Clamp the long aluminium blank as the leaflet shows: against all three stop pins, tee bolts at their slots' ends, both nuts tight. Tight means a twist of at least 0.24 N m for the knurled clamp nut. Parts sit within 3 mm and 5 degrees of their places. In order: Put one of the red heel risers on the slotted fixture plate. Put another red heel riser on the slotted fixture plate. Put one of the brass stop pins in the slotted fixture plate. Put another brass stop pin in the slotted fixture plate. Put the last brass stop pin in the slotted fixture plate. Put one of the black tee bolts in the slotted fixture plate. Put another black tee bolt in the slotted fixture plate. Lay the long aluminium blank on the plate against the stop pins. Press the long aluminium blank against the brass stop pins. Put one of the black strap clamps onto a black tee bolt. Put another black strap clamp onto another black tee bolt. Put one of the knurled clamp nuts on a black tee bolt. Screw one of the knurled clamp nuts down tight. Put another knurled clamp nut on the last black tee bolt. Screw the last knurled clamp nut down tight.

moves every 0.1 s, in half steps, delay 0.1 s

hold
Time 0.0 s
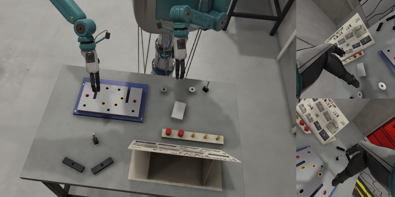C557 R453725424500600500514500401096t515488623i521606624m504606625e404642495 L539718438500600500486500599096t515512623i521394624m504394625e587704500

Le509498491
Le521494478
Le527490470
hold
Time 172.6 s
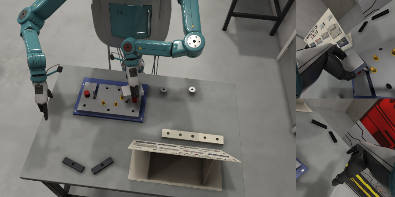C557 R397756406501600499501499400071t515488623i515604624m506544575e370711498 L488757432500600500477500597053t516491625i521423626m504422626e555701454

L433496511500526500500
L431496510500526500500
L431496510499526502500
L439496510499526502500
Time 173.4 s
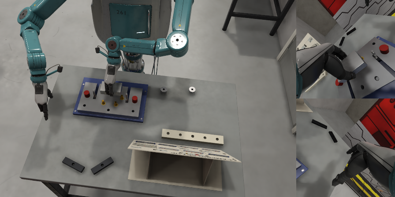C557 R397756406501600499501499400071t515488623i515604624m506544575e370711498 L463761436500600500510500599053t516491625i521423626m504422626e538701454

L492552501
L500550500500500500500e498542520
L500540500
L499530502
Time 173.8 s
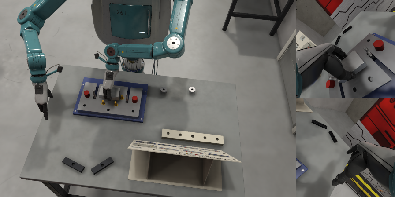C557 R397756406501600499501499400071t515488623i515604624m506544575e370711498 L462773436500600500511500599053t516491625i521423626m504422626e537708458

L499520502e500522514
L499510502
hold
hold
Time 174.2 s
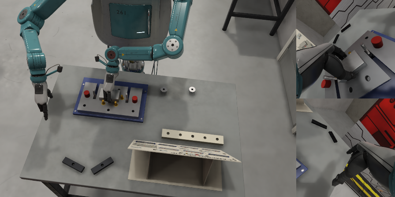C557 R397756406501600499501499400071t515488623i515604624m506544575e370711498 L461775436500600500511500599053t516491625i521423626m504423626e537712460

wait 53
L501498498t501482498i498511498m501507498
hold
L502498497
L504498498498502499500
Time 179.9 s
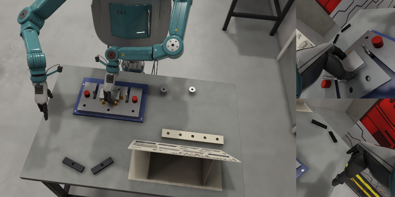C557 R397756406501600499501499400071t515488623i515604624m506544575e370711498 L462775436500600500511500599053t516491625i520423626m505423625e537712460

L504500498
hold
L501500498
L500500500
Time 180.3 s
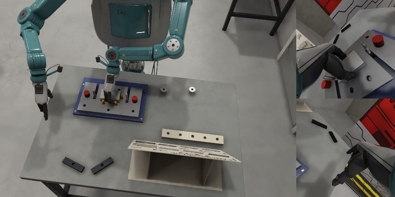C557 R397756406501600499501499400071t515488623i515604624m506544575e370711498 L462776436500600499512501599053t516491625i520423626m505423625e537712460

L500500500
L500500500
hold
L500500500
hold
L500498500
hold
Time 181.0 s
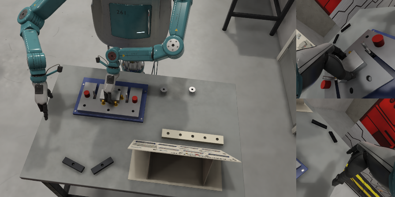C557 R397756406501600499501499400071t515488623i515604624m506544575e370711498 L462776435500600499512501599053t516491625i520423625m505423625e537712460

hold
hold
hold
hold
Lt499482498i501510498m500507498
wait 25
Lt501482498m499507498
hold
hold
hold
hold
hold
hold
hold
hold
hold
hold
hold
hold
L501498498
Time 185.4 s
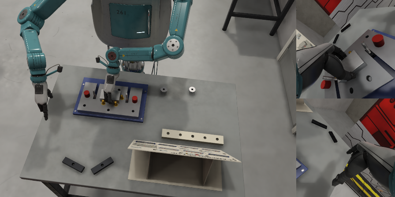C557 R397756406501600499501499400071t515488623i515604624m506544575e370711498 L462776435500600499512501599053t516491625i521423625m504423625e537712460

hold
L502498497
hold
L502498497
L502498497
L503498495
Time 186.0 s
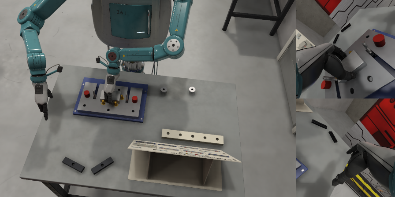C557 R397756406501600499501499400071t515488623i515604624m506544575e370711498 L463776435500600499512501599053t516491625i521423625m504423625e538712460

L505498496
hold
Lt499482498
L503498495
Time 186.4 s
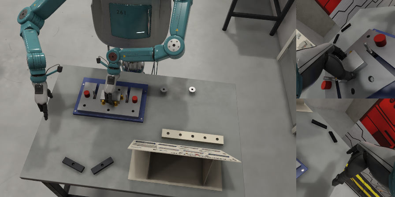C557 R397756406501600499501499400071t515488623i515604624m506544575e370711498 L463776434500600500512500599053t517491625i521423625m504423625e538712460

hold
L505498493
hold
hold
L505498493t498481499i500509499
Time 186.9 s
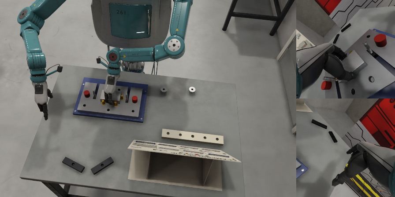C557 R397756406501600499501499400071t515488623i515604624m506544575e370711498 L463776434500600500512500599053t517492624i521424625m504424625e538712460

hold
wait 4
Lt497481498m501505499
hold
hold
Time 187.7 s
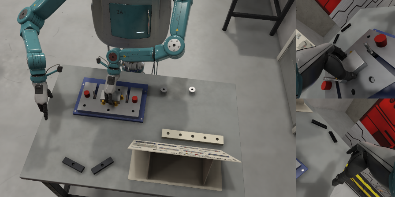C557 R397756406501600499501499400071t515488623i515604624m506544575e370711498 L463776434500600500512500599053t516492625i521424625m505424625e538712460

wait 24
Lt496481498m500504499
hold
hold
hold
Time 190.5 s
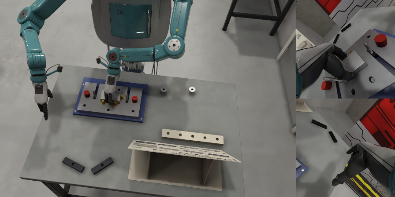C557 R397756406501600499501499400071t515488623i515604624m506544575e370711498 L463776434500600500512500599053t516492625i521424625m505424625e538712460

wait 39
L506500495500502500500
L505502493
L505502493498502499500
L505502493498502499500
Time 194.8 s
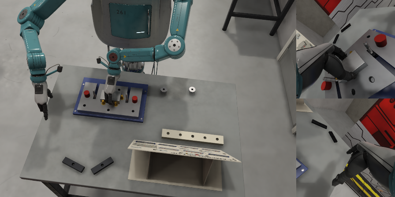C557 R397756406501600499501499400071t515488623i515604624m506544575e370711498 L463776434500600500513500599053t516492625i521424625m505424625e539711460

hold
L506502495498502499500
hold
hold
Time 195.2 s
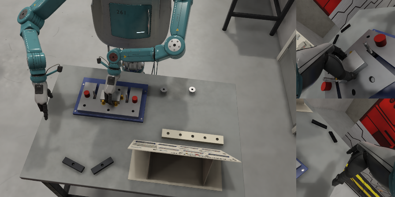C557 R397756406501600499501499400071t515488623i515604624m506544575e370711498 L463776434500600499514501599053t516492625i521424625m505424625e539711459

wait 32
L501498498500500500500
hold
L501498498
hold
L500498500500500500500
hold
hold
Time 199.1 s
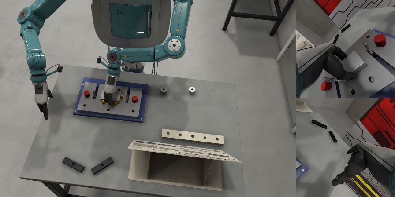C557 R397756406501600499501499400071t515488623i515604624m506544575e370711498 L463776434500600500513500599053t515492625i521424625m505424625e539712460

hold
L500498500500500500500
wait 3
Lt499482498
L501500498t499491500i500504500m500502500
Lt500501500i500499500m500499500
hold
L500500500t500501500i500498500m500498500
Lt499501500i500498500m500498500
Lt499503500i500497500m500496500
Lt500508500i500488500m500488500
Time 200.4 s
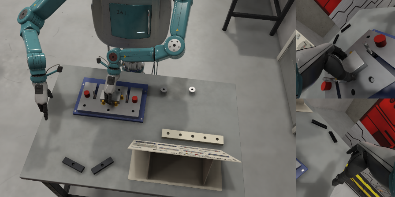C557 R397756406501600499501499400071t515488623i515604624m506544575e370711498 L463776434500600500513500599060t514495625i521421626m505420625e539712460

Li500486500m500487500
Lt501503500m499491500
Lt500498500m499496500
Lt500497500
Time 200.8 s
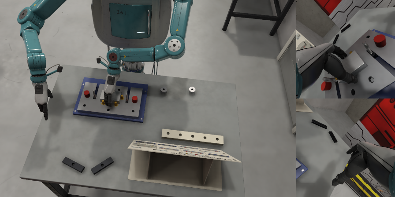C557 R397756406501600499501499400071t515488623i515604624m506544575e370711498 L463776434500600500513500599077t515499625i521407626m504407625e539712460

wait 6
L505490496498502499500
L507478493
L505460493
L501446498
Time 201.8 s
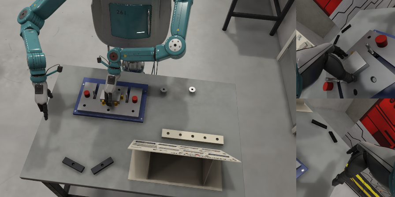C557 R397756406501600499501499400071t515488623i515604624m506544575e370711498 L464773433500600499514501599077t515499625i521407626m504407625e540710458

L513434499
L530430499501502498500e533464477
L552446500501510498500
L572466500500518500500t500501500m500499500
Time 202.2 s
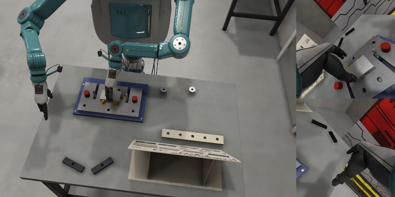C557 R397756406501600499501499400071t515488623i515604624m506544575e370711498 L468759433500600499516501599077t515499625i521407626m504407625e547703454

L585482502500520500500e599476499
L588490504501518498500i500499500
L590494505501518498500
L590494505501518498500
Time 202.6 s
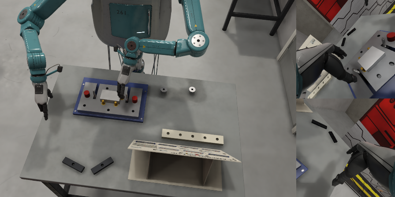C557 R397756406501600499501499400071t515488623i515604624m506544575e370711498 L488755434501600499531501595078t515500625i521406626m504407625e569699456

L589490502500516500500e600468529
L589488502500516500500m500499500
L588488504503518500500
L588490504503518500500t500501500
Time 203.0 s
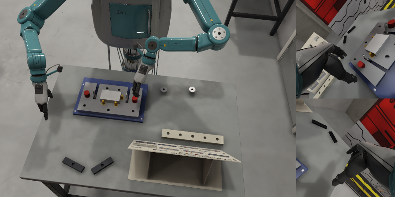C557 R397756406501600499501499400071t515488623i515604624m506544575e370711498 L505753435500600499541501591079t515500625i521406626m504406625e590692464

L589490502500516500500
L591492504500516500500i500499500e580460564
L588492504501518498500
L586492503501518498500m500499500
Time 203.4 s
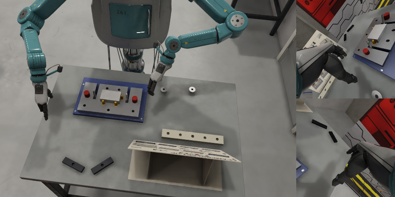C557 R397756406501600499501499400071t515488623i515604624m506544575e370712498 L524751436500600499552501585080t515501625i521406626m504406625e607685478

L586492503500516500500
L589494502500516500500
L591492504501518498500
L592492502501518498500t500501500i500499500
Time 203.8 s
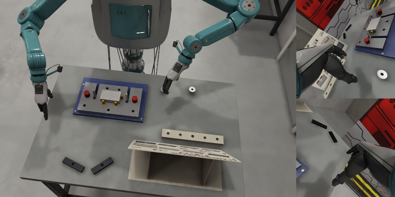C557 R397756406501600499501499400071t515488623i515604624m506544575e370711498 L542750436501600499563501578081t515501625i521405626m504405625e617678494

L592492502500518500500
L589492502500518500500m500499500
L586492503501516498500
L579492503501516498500
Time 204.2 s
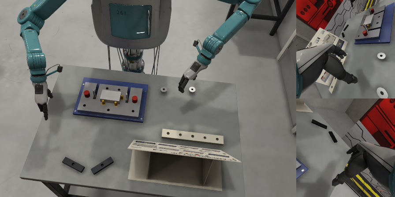C557 R397756406501600499501499400071t515488623i515604624m506544575e370711498 L561748437500600499572501569082t515502625i521405626m504405625e622676507

L566496503500514500500
L552496503500512500500
L540498502501508498500
L528498503501506498500
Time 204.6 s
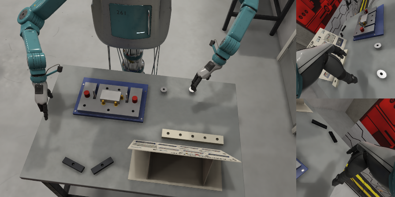C557 R397756406501600499501499400071t515488623i515604624m506544575e370711498 L575747438500600499578501562083t515502625i521405626m504404625e623675513

L514500500
hold
L500500500
hold
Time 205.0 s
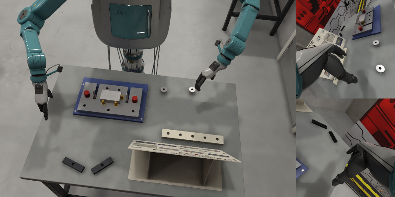C557 R397756406501600499501499400071t515488623i515604624m506544575e370711498 L577747438501600499579500561083t515502625i521405626m504404625e623675513

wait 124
Ri501501500m500500504
Ri503501500m499502520
Ri505501500m498522541
Ri505501500m498555543
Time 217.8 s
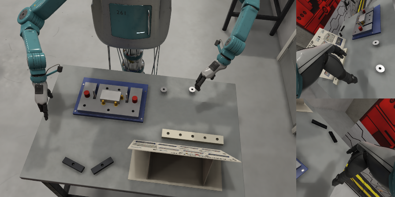C557 R397756406501600499501499400071t515488623i517605624m505544589e370711498 L577747438501600499579500561083t515502625i521405626m504404625e623675513

Rm499552527
Rm500538507
Rm500517500
hold
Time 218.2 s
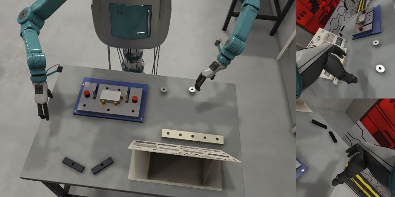C557 R397756406501600499501499400096t515488623i521606624m504601626e370711498 L577747438501600499579500561083t515502625i521405626m504404625e623675513

hold
hold
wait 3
R509500504500498500500
R523500509
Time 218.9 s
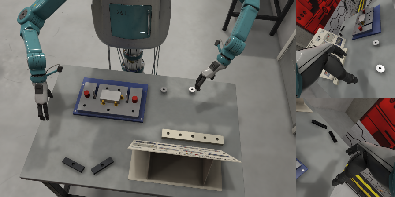C557 R397756406501600499502499400096t515488623i521606624m504606625e370712498 L577747438501600499579500561083t515502625i521405626m504404625e623675513

R537502514500496500500
R548502519500494500500
R560504526500492500500
R571506531500490500500
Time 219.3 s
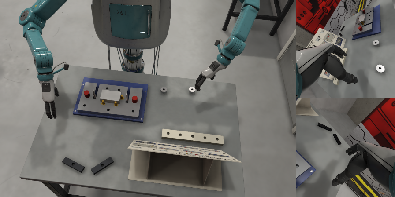C557 R409757411501600499506499400096t515488623i521606624m504606625e371714499 L577747438501600499579500561083t515502625i521405626m504404625e623675513

R576506532502488501500
R578504531502488501500
R576504532500490500500
R576502532501490498500
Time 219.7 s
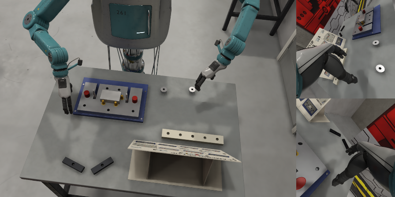C557 R425758418500600499514499401096t515488623i521606624m504606625e375718498 L577747438501600499579500561083t515502625i521405626m504404625e623675513

R576502532501490498500
R577502530500490500500
R578504531500490500500
R578502531500490500500
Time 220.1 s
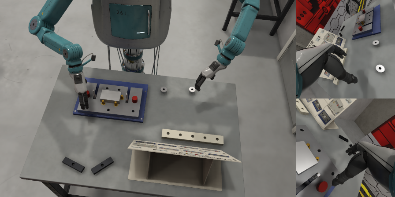C557 R439758423500600499521499402096t515488623i521606624m504606625e381723496 L577747438501600499579500561083t515502625i521405626m504404625e623675513

R576502532502490501500
R574504533502488501500
R571514531500488500500e534516490
R566526528501488498500
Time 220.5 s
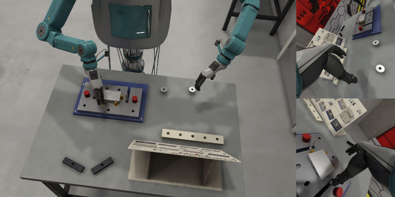C557 R457760431500600500529500404096t515488623i521606624m504606625e389728494 L578746438501600499579500561083t515502625i521405626m504404625e623675513

R549542520
R531556512
R512556504
R501550498
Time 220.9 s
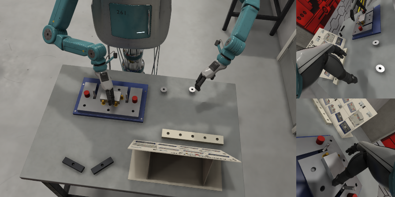C557 R463770433500600501531501405096t515488623i521606624m504606625e394732496 L577747438501600499579500561083t515502625i521405626m504404625e623674513

R498538499
R500528500
R500514500
hold
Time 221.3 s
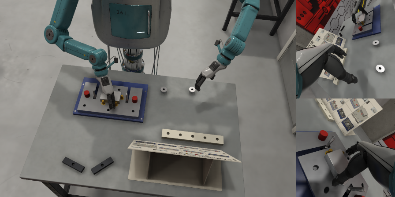C557 R463776433500600501531500405096t515488623i521606624m504606625e394733498 L577747438501600499579500561083t515502625i521405626m504404625e623674513

hold
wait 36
R500500497
R501500496
R502500494
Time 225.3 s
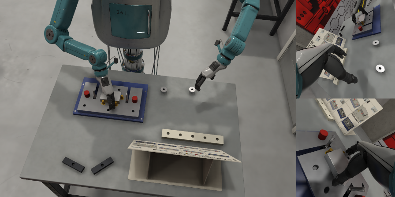C557 R462776433500600501531500405096t515488623i521606624m504606625e394733497 L577747438501600499579500561083t515502625i521405626m504404625e623674513

hold
R502498497
R502498497
hold
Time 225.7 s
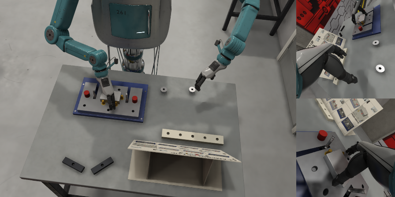C557 R463776432500600501531500405096t515488623i521606624m504606625e395733497 L577747438501600499579500561083t515502625i521405626m504404625e623674513

R500500497
R502500497
hold
R500500497
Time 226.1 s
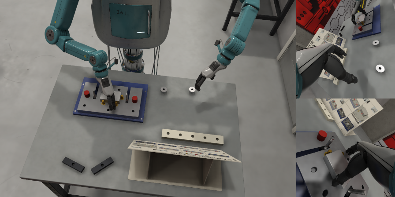C557 R463776431500600501531500405096t515487623i521606624m504606625e395733497 L577747438501600499579500561083t515502625i521405626m504404625e623674513

hold
R500500497t501501500
hold
R502500497
Rt499502501
R501500496
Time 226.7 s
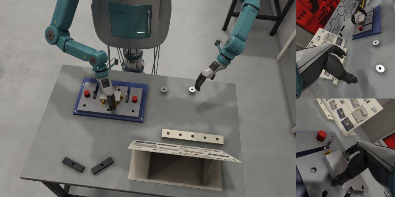C557 R463776431500600500531500405096t516486622i521606624m504606625e396733496 L577747438501600499579500561083t515502625i521405626m504404625e623674513

R501500496t499504501
R501500496
Rt500505501
R501500496t500506501
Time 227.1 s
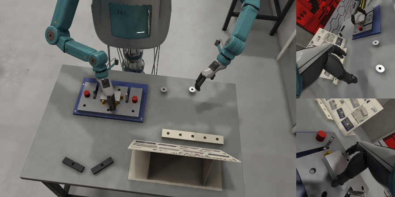C557 R463776430500600501531501405096t516486622i521606624m504606625e396733496 L577747438501600499579500561083t515502625i521405626m504404625e623674513

hold
R500500500t499506501
Rt499506501
hold
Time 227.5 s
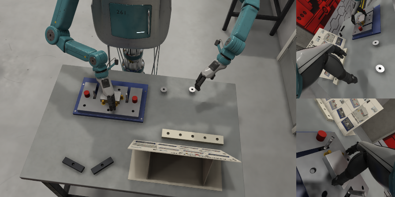C557 R463776431500600501531501405096t516489623i521606624m504606625e396733496 L577747438501600499579500561083t515502625i521405626m504404625e623674513

Rt498504501
hold
hold
hold
Rt498505501
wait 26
R499494502
R497486508t498504500
R497472508
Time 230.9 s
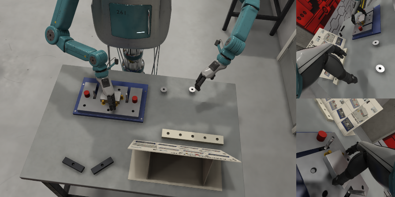C557 R463775432500600500531500405096t515491623i521606624m504606625e395733497 L577747438501600499579500561083t515502625i521405626m504404625e623674513

R498460503t498505501i500498501m500497500
R498454486500496500500t500501501m500498500
R497456466500494500500t501500502i500495501m500496500
R494472447500494500500m500497500
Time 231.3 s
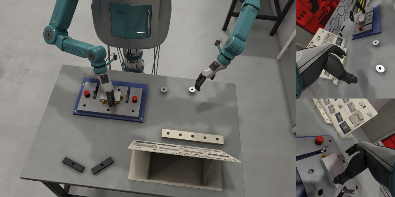C557 R462765427500600500534500406094t514493624i521600626m504603625e394730493 L577747438501600499579500561083t515502625i521405626m504404625e623674513

R493490434500492500500t501503501i500499500
R495498428500490500500t501503500i500501499m500496500
R496498426500490500500t501504500m500495500
R495500428500492500500t500503500m500495500
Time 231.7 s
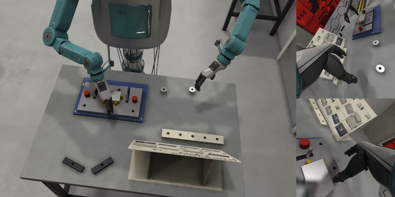C557 R461764414500600501539500408085t515496625i521596627m504599625e397726484 L577747438501600499579500561083t515502625i521405626m504404625e623674513

R495500428498492499500t500504500i500501498m500495500
R495502428497492500500t500504500i500497498m500495500
R496502430497490500500i500506498m500495500
R498502434500490500500t500503500i500510499m500495500
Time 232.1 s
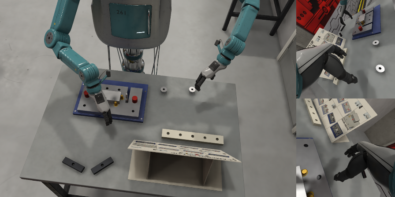C557 R460765399500600500545500411078t515501625i521596626m504592625e403722476 L577747438501600499579500561083t515502625i521405626m504404625e623674513

R497500439500492500500t500503500m500495500
R498500447497494500500t500503500m500496500
R497500456497496500500t500503500m500496500
R497500466498496499500t500503500
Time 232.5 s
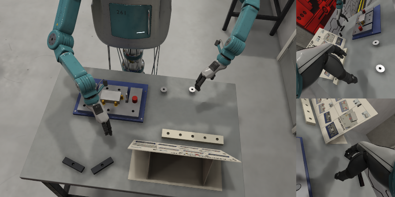C557 R460765387500600500550500413076t515504625i521604625m504587625e409717469 L577747438501600499579500561083t515502625i521405626m504404625e623674513

R499500477t500503500
R499500487t500499500i500497501
Rt500503500i500494502m500498500
Rt500500499i500496501m500501500
